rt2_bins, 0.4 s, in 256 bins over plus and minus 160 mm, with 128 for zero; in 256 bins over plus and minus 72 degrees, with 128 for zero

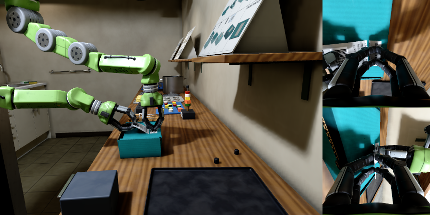R 614 200 114, 82 37 -43, 39 18 90, 0, tips 19 -10 146, 18 3 144, -18 3 145, -18 -10 146. L 691 234 92, 4 2 -100, 92 40 5, 0, tips 18 5 147, 18 -6 146, -18 -7 146, -18 4 146. Base. Camera 1040 -555 361, -36 91 -21, 93 36 -3

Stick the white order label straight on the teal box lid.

0 129 128 129 128 128 128 255 128 124 129 128 133 130 128 134 130 129 122 130 128 128 128 128 128 128 255 128 128 128 128 128 128 128 128 128 128 128 128 128 128 128
